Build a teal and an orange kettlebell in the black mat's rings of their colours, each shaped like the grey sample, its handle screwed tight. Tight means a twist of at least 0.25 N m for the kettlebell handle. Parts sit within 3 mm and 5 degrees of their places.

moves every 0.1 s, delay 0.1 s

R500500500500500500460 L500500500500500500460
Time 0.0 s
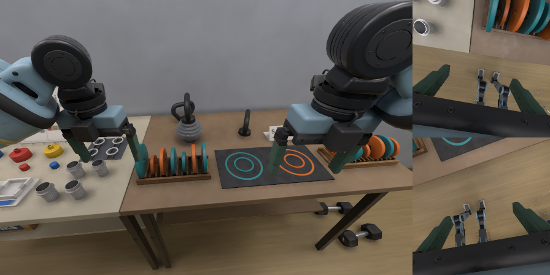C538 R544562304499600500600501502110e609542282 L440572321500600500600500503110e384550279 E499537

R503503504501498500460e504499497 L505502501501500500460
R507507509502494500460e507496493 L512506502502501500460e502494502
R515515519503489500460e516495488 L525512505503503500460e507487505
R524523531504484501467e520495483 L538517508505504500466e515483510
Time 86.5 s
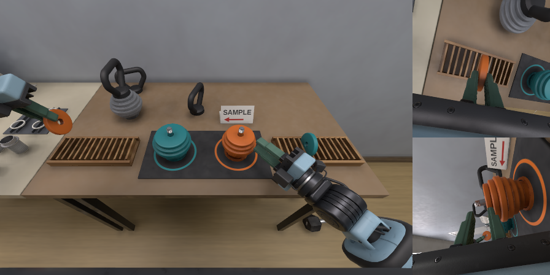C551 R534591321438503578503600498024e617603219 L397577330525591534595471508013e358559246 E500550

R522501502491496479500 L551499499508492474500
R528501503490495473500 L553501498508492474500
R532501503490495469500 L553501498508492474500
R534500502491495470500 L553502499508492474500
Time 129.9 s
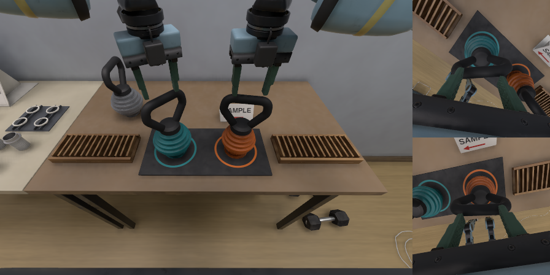C551 R523559334500600501597500525063e586518291 L469560334500600500577500563062e410503285 E500550

R500500500499443500500 L500505500500443500500
R500500500499443500500 L500514500500444500500e504493497
R499501500500442500500 L499522500500449500500e504495498
R499500500500442500500 L500520500501469500500
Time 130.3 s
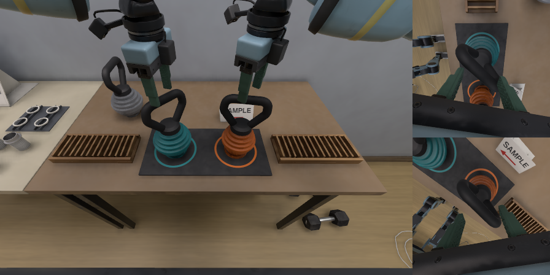C551 R522559334499600500543500590063e586521292 L469564334500600500503500600062e412500284 E500550

R500500500499442499500e497504502 L500514500500492500460
R500500500499442499500 L500507500500519500460e492515506
R500500499500442500500 L500502500500541500460
R500500499500442501500 L500500500500552499460
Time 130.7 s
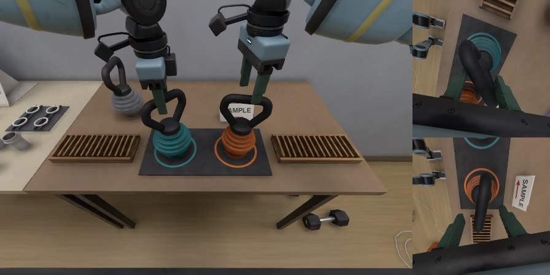C551 R522559334499600499457500590063e585523293 L469569334500600500506500600036e410505286 E500550

R501500500499442500500e499504501 L500500500500557500470e494512504
R500500500499443499500 L500500500500558500500
R499500500500442500500 L500500500499558500500e497511504
R500502500499442500500 L500500500499558500500
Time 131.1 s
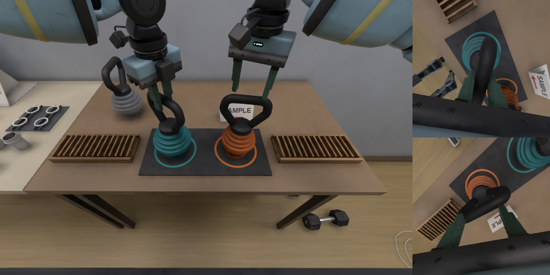C551 R522559334500600499403500525063e585525294 L469569334500600500579500561022e408510288 E500550

R501505500499443500500e500502500 L500500500500557500500e497509503
R500514500499444500500e504499498 L500501500500557500500
R500521500500449500500e505504499 L500501500500558500500
R500520500500469500500 L500501500500558500500
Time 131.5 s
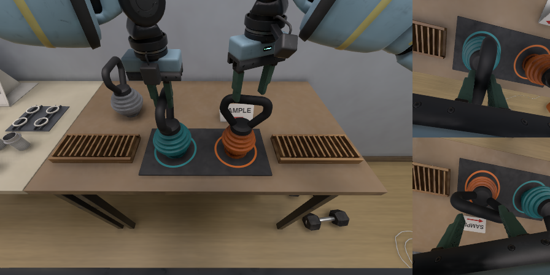C551 R523564334501600499418500443063e585527294 L469569334500600500597500478022e407514290 E500550

R500514500500492500460 L500501500500557500500e497508502
R500507500500519500460 L500501500500557500500
R500502500501541501460 L500501500500557500500e498508502
R500500499501552501460 L500501500500557500500
